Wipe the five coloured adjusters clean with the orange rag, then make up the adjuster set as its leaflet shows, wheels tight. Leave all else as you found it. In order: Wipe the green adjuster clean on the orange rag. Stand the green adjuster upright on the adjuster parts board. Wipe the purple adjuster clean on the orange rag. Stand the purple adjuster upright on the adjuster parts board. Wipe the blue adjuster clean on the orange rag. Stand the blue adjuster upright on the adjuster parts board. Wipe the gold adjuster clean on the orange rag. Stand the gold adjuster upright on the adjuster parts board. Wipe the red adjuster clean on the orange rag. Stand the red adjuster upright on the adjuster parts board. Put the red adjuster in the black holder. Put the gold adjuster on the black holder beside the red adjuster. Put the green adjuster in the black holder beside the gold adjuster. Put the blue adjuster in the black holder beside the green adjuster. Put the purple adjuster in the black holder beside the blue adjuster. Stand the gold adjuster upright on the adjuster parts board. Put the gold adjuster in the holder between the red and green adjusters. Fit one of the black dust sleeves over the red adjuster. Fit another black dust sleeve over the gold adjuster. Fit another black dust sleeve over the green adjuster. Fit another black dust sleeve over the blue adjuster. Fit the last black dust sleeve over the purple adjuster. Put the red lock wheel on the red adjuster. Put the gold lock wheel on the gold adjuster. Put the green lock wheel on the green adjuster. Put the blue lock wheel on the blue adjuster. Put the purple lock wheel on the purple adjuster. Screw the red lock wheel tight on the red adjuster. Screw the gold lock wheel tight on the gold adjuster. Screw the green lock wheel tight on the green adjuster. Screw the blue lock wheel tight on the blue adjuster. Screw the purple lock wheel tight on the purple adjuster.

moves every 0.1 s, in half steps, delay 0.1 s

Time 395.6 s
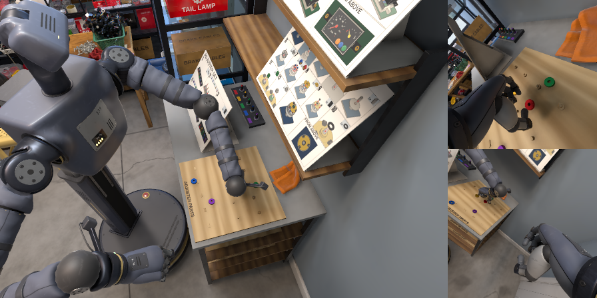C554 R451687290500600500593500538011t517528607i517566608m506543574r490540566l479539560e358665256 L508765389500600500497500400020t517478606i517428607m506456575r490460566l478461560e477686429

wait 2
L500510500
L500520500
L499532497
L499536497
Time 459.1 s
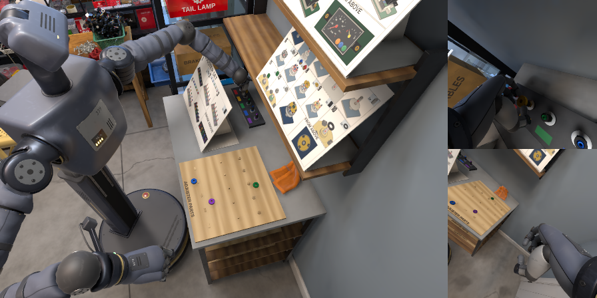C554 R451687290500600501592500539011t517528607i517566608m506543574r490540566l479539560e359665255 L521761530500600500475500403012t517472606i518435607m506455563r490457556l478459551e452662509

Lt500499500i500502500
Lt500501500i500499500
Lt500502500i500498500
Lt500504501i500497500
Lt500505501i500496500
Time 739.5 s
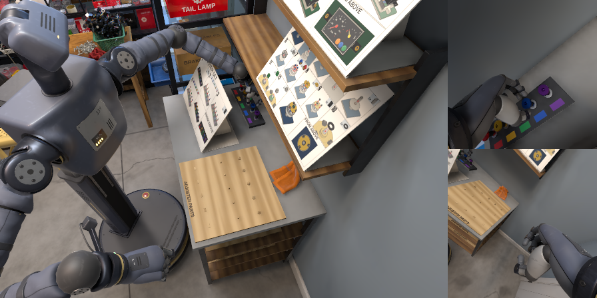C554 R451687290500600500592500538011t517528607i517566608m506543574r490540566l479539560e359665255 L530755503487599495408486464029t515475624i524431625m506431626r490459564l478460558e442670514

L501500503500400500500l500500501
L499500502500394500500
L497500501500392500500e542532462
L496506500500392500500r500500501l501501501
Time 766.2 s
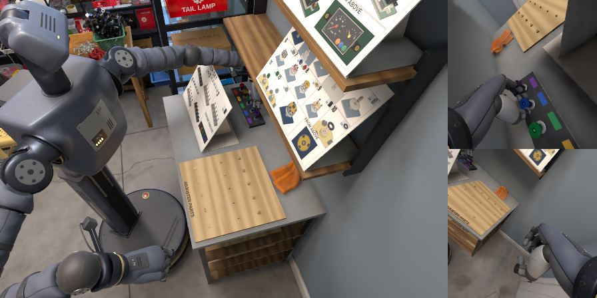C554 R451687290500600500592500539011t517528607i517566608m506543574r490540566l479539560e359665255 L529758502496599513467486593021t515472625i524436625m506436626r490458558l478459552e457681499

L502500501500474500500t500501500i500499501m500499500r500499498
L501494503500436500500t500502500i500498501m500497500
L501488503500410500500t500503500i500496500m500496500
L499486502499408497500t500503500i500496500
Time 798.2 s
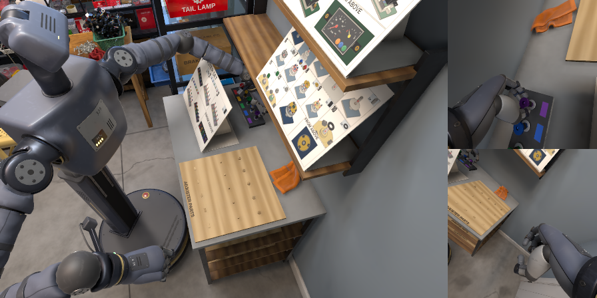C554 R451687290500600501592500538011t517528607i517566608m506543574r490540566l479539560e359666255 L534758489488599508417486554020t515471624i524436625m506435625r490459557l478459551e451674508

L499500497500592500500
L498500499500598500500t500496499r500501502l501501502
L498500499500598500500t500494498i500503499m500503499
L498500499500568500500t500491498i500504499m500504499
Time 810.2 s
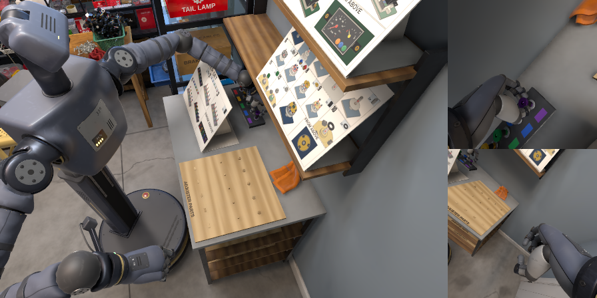C554 R451687290500600501592500538011t517528607i517566608m506543574r490540566l479539560e359666255 L534758489485599502402485509018t516469624i524437625m505434625r490460559l479460553e448671510

L501500498498568499500m501507497
L500500500500572500500t499491497m500508497r499499499l500499499
L498500499500578500500t500488497i499503499
L499500497500588500500r499499499l500499499
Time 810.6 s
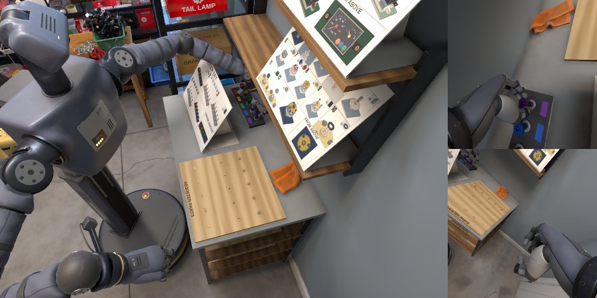C554 R451687290500600501592500538011t517528607i517566608m506543574r490540566l479539560e359666255 L534758489488599508419485557019t515470624i523437624m506435625r490459557l478459551e451675507

L499500497500596500500t500487496i499504499m500509496r500499499
L498500499500598500500r500498499
L498500499500592500500t499488496
L498500499500558500500m500509497
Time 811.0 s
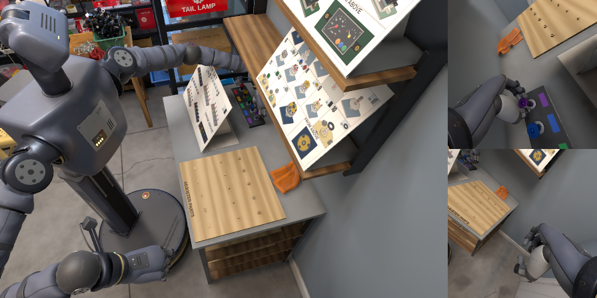C554 R451687290500600500592500538011t517528607i517566608m506543574r490540566l479539560e359666255 L534758489496599513473486595018t515469624i523437624m506435625r490457556l478458551e462681493

L498498499500522500500
Lt499490497i500502499m500508497
Lt499493498i500501500m500507497
hold
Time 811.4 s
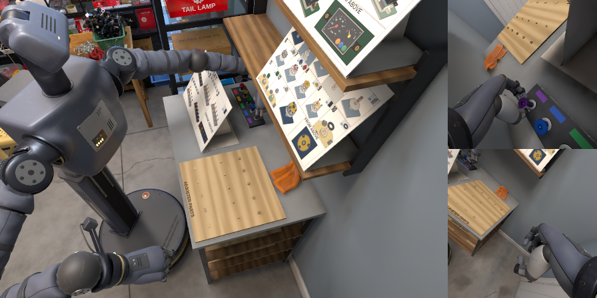C554 R451687290500600500592500539011t517528607i517566608m506543574r490540566l479539560e359666255 L534758489499599513490487599018t515469624i523437624m506434625r490457556l478458551e465681490

Lt499492498
hold
L500500500502498501500t499496499i500501500m500504499
L500500500500492500500t500499500i500499500m500500501
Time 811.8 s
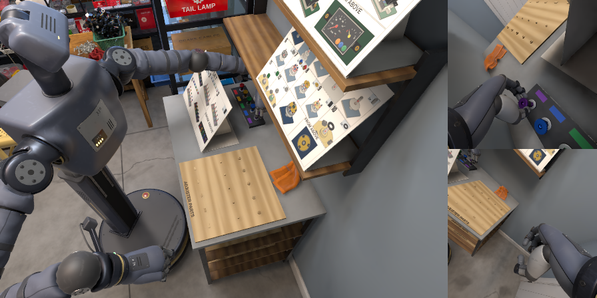C554 R451687290500600501592500539011t517528607i517566608m506543574r490540566l479539560e359666255 L534758489498599514489486599019t515470624i523437624m506435625r490457556l478458551e465681490

L501498503500468500500t500501500i500498500m500498500
L501494503501430498500t500503500i500497500m500497500
L501488503501408498500m500498499e431472583
L499488502500406500500e442460566
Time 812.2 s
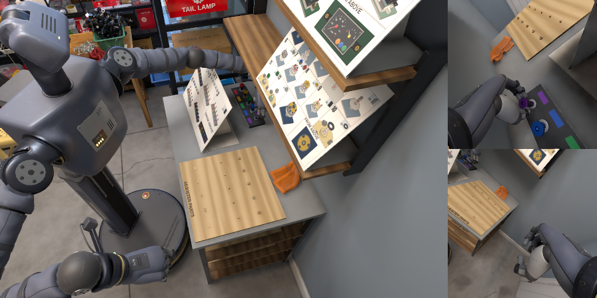C554 R451687290500600501592500539011t517528607i517566608m506543574r490540566l479539560e359666255 L534757489494599513457485589024t515472624i523434625m506432625r490457556l478458551e455678502

L500490500498410499500t500502500i500499500r500501502l500501501
L503496499498418499500i500498500r500500504l501503503
L503498499498426499500t500502500r500501504l501502505
L503500499500430500500r500503505l500501503
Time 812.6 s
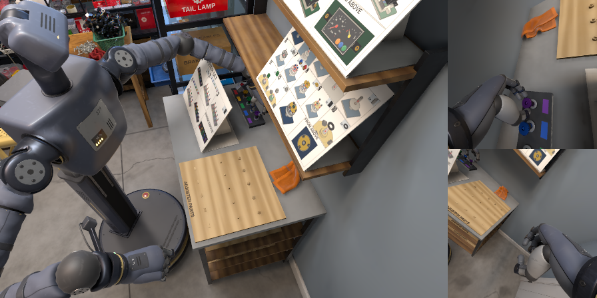C554 R451687290500600501592500539011t517528607i517566608m506543574r490540566l479539560e359666255 L534756489487599507413485546027t515474624i524432625m506431625r490457559l478460553e448672510

L501498503500430500500i500499501r500503504l500499504
L499498502500426500500r500501504
L499500502500422500500r500499503l500500503e498508499
L501500503501412498500r500500502e501526492
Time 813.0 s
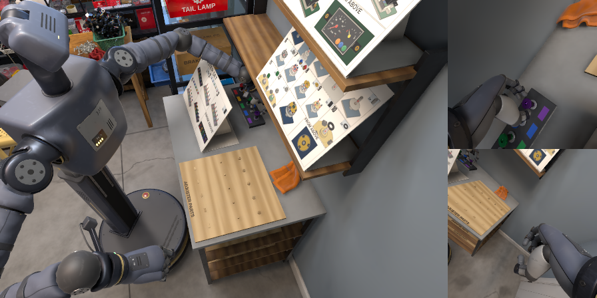C554 R451687290500600500592500538011t517528607i517566608m506543574r490540566l479539560e359666255 L534755489485599499401485496029t515475624i524431626m506431625r490460564l478460557e447671511

L501500503500400500500r500500502
L499500502500394500500l501500501
L499500502500390500500
L499504504502388501500
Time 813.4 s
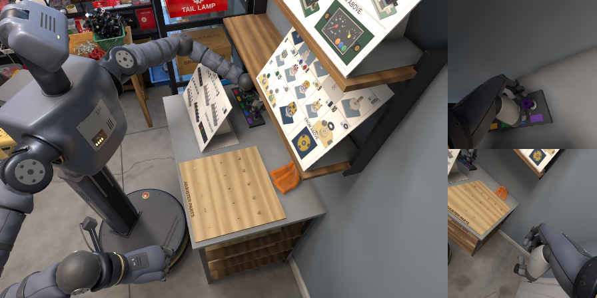C554 R451687290500600500592500539011t517528607i517566608m506543574r490540566l479539560e359666255 L534755490490599490428486432029t515475624i524431626m506431625r490460566l478460559e451677506

L497508501502388501500l500501501
L496512499501390503500e550532435
L496512499499392502500
L496508499499426502500
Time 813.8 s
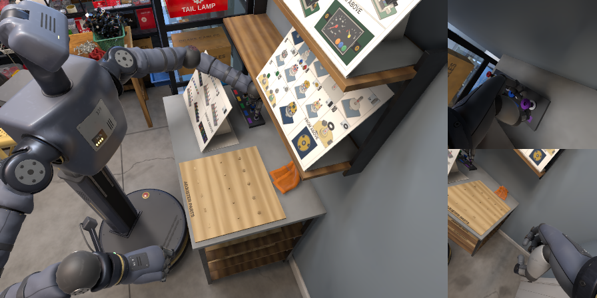C554 R451687290500600500592500538011t517528607i517566608m506543574r490540566l479539560e359666255 L535757490501599486500486401029t515475624i524431626m506431625r490460566l478461560e461685493

L496504499501468503500
hold
L498500499
hold
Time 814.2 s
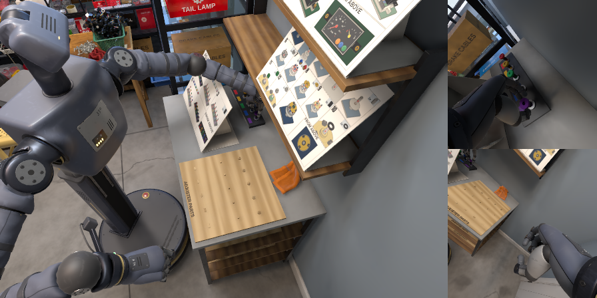C554 R451687290500600500592500538011t517528607i517566608m506543574r490540566l479539560e359666255 L534758490503599487524486404029t515475624i524431626m506431625r490460566l478461560e463686490

hold
hold
hold
L500500500
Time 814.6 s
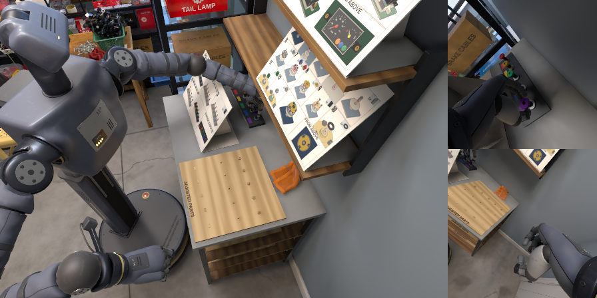C554 R451687290500600501592500539011t517528607i517566608m506543574r490540566l479539560e359666255 L534758490503599487523486404029t515475624i524431626m506431625r490460566l478461560e463686490

hold
hold
L500500500500504500500t500497501i500505500m500504501
L500500500498514499500
L501500503498550499500t500496500m500504500
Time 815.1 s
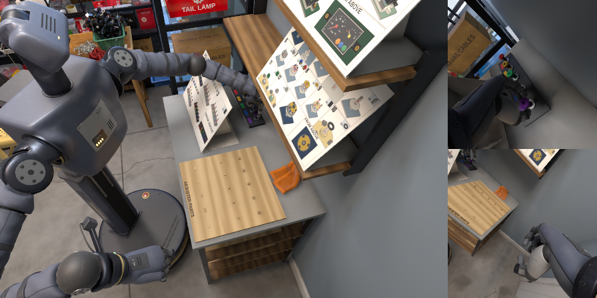C554 R451687290500600501592500538011t517528607i517566608m506543574r490540566l479539560e359666255 L534758490502599486519486403024t515473625i524435626m506434626r490460566l478461560e462685491

L502500501500588500500t501496499i500503499l500500499
L502500501500606500500t501491497i500505498m500504498r500500498l501499498
L501500498500610500500t501488497i499506498m500505498r500500497l501500497e457464559
L503500497498610499500t500488497m500505498r500500497l501499497
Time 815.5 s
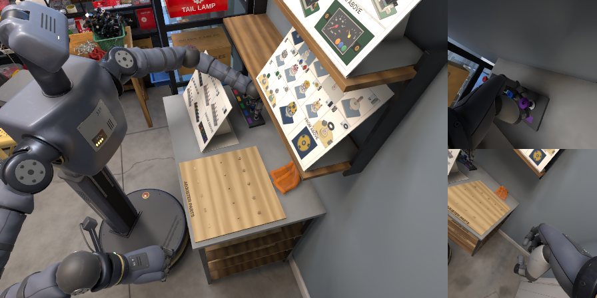C554 R451687290500600501592500539011t517528607i517566608m506543574r490540566l479539560e359666255 L534758490492599488451486414020t516471624i524437625m506435625r490460565l479461558e454681502

L503498497498608499500t500486496i499507498m500506497r500500497
L501498496498606499500m500507497r500500497l501500498
L500498496499602497500t500488497m500506498r500500497l500500498e482468525
L501498498499592497500t500489497r500500497l500500498
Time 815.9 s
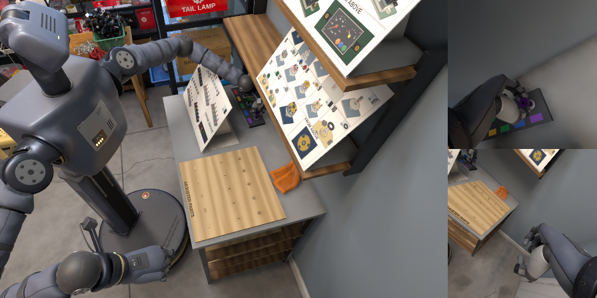C554 R451687290500600501592500539011t517528607i517566608m506543574r490540566l479539560e359666255 L534758489486599497405485473019t515470624i524437625m506436625r490460561l479460555e448674509

L501498498498580499500i499506498r500500497l500500498
L501498498498572499500t500490497i499505499m500505498l500499498
L501498498498570499500t500491498r500499498l500499498
L501498498500570500500r500499498
